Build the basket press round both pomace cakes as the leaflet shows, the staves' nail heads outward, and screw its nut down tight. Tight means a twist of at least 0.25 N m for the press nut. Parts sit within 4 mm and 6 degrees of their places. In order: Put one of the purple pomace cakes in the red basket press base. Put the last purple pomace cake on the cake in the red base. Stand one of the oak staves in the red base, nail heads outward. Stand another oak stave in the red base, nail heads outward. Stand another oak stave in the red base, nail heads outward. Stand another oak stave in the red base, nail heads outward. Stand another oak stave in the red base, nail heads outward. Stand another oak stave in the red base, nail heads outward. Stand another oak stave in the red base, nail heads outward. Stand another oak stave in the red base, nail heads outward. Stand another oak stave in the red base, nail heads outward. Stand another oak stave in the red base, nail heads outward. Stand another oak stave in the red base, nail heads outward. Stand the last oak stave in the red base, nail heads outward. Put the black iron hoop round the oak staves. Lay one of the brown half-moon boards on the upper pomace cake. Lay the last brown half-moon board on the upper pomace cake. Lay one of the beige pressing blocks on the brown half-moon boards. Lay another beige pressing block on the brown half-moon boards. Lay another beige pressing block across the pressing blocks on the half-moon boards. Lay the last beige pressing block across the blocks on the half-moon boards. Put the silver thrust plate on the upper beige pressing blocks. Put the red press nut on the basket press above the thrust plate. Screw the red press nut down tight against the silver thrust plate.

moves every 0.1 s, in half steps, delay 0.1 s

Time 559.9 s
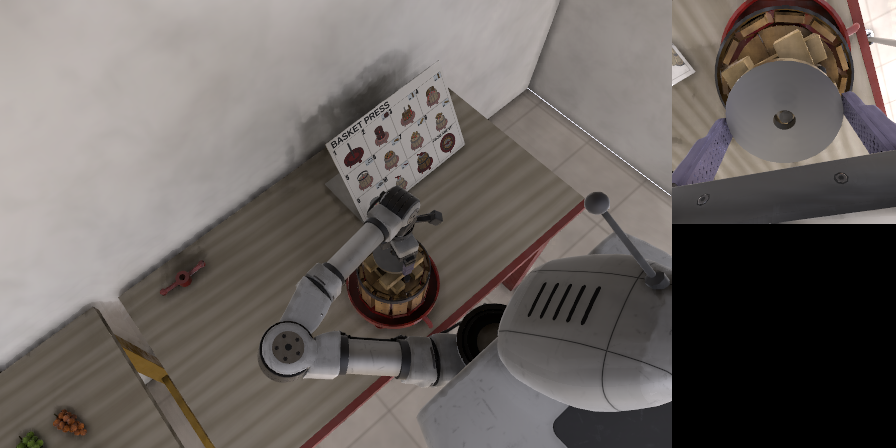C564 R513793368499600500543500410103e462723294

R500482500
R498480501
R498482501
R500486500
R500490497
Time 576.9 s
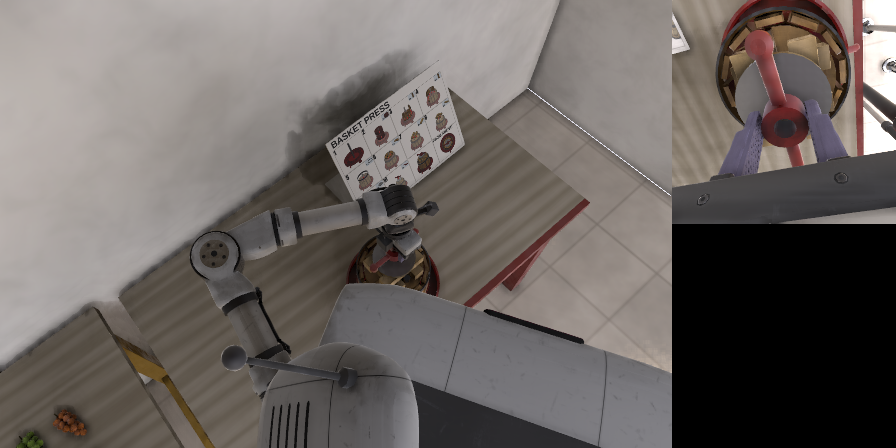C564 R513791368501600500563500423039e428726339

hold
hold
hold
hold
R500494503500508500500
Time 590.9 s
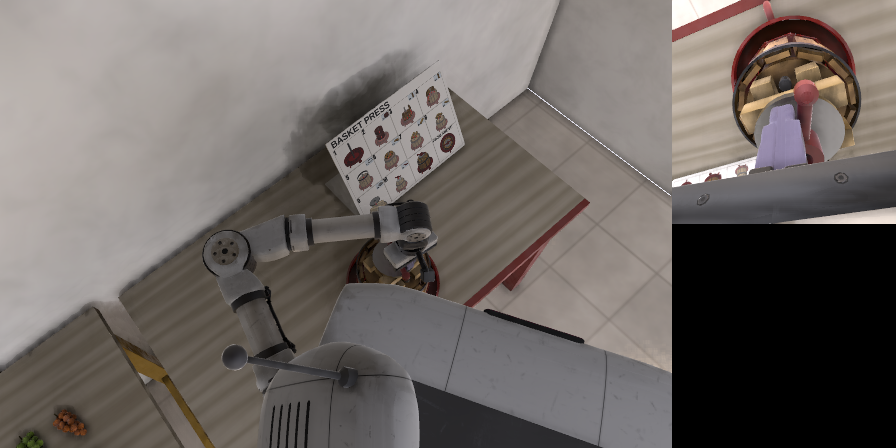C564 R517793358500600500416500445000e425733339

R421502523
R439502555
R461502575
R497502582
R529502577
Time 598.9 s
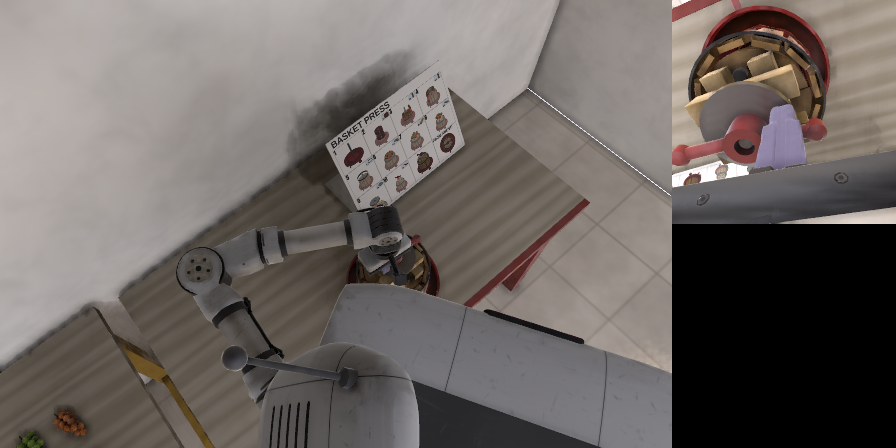C564 R507796359500600499416500445000e419736335

R489502512
R489502514
R500500500500500500500
hold
hold
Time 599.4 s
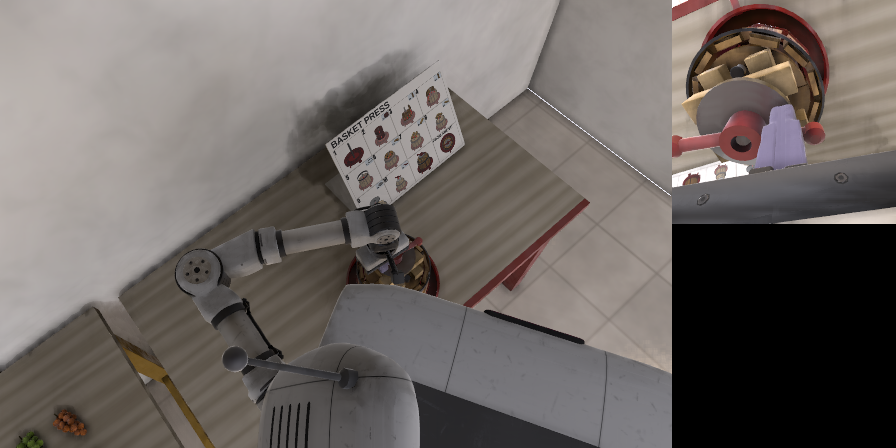C564 R506796360501600498416500446000e418736334

hold
R500500500
hold
hold
R501482502
R503464503
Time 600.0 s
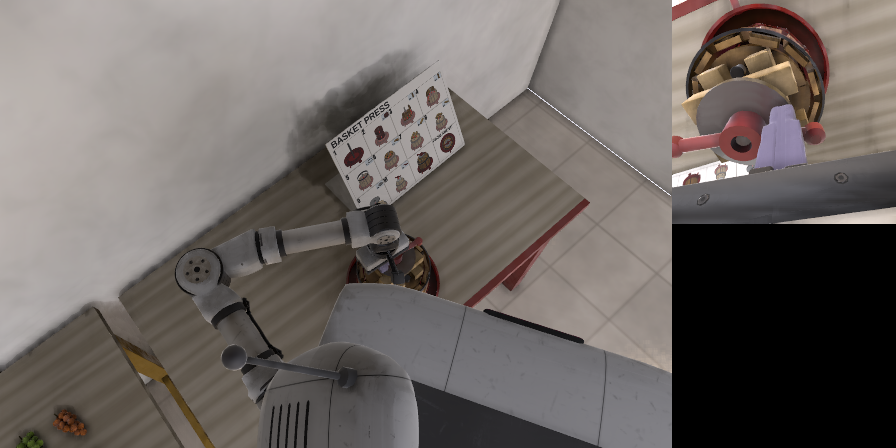C564 R506795360500600499416500446000e419736334

R503454503
R500452503
R498468501
R500488500
hold
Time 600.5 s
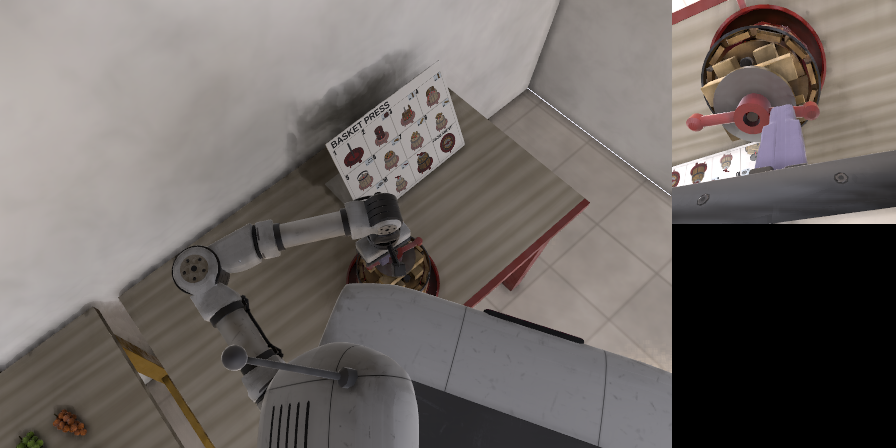C564 R506785360500600499416500446000e419731334

R500500500
R499500498500500500540
R499490498500500500540
R499476496500500500540
R492460478500500500540
R483448457500500500540
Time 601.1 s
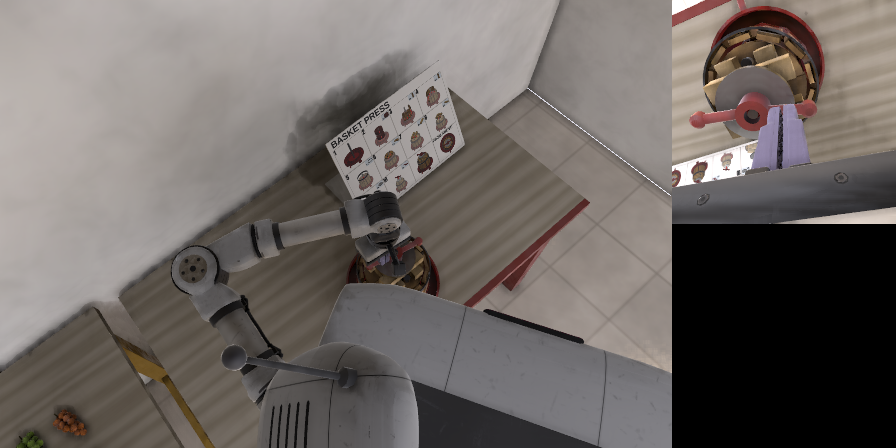C564 R506781359500600499416500446016e418728333

R474450433500500500540
R470464416500500500540
R473476419500500500540
R476484432498500501540
R484492451497500500529
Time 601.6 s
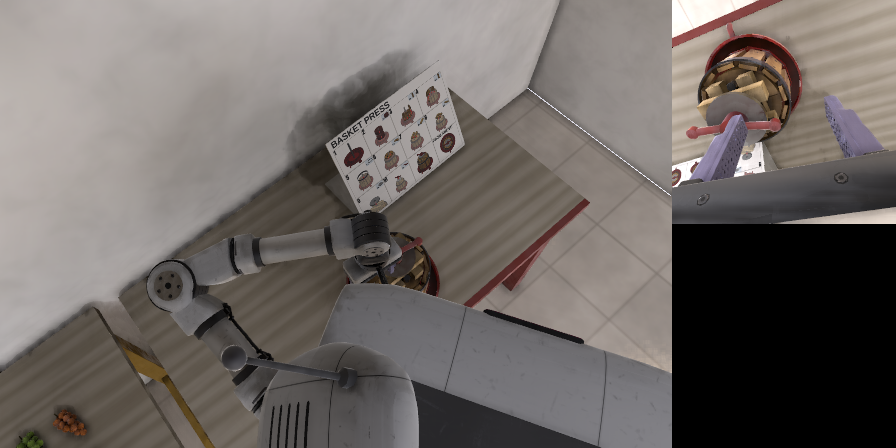C564 R499771340501600500416500446088e409723323

R490496469
R497498484
hold
R500502500
hold
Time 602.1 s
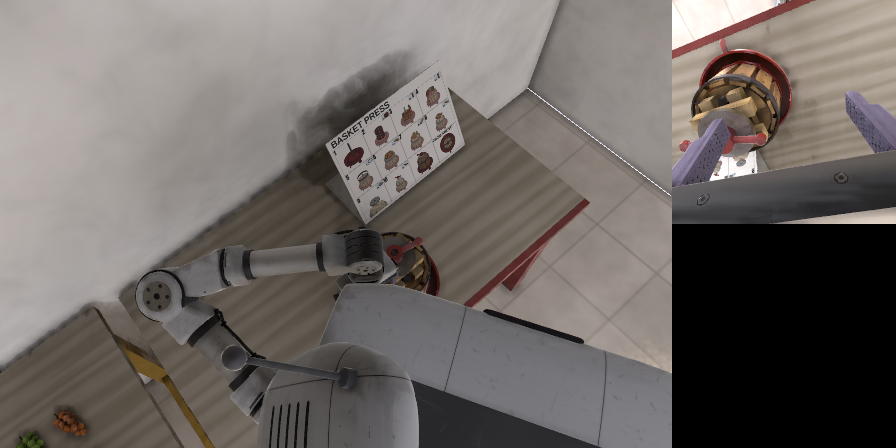C564 R497770334501600499416500446110e408723321

R500500500
hold
hold
hold
hold
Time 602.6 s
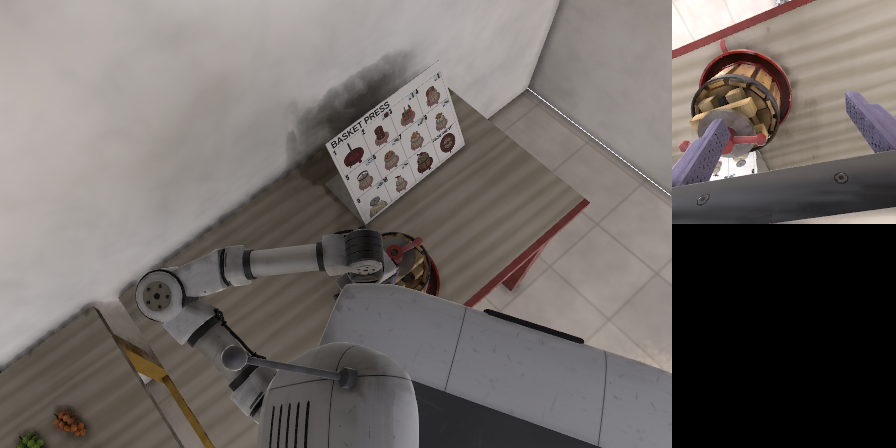C564 R497770334501600498416500446110e408723321

hold
hold
hold
hold
hold
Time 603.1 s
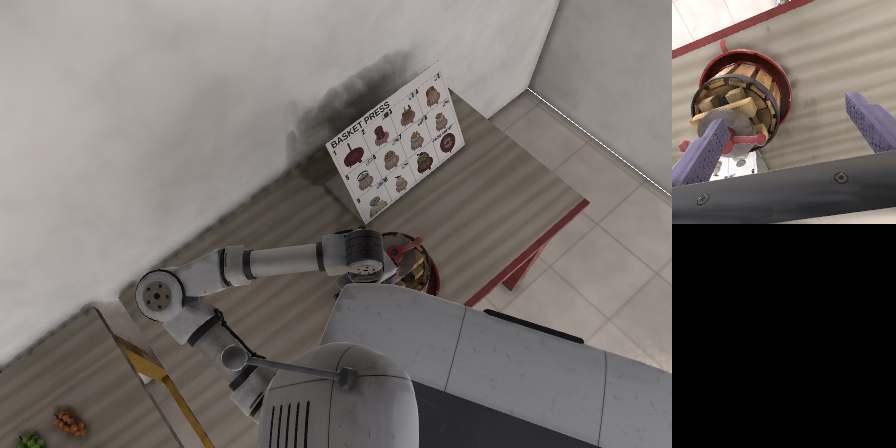C564 R497770335501600498416500446110e408723321

done
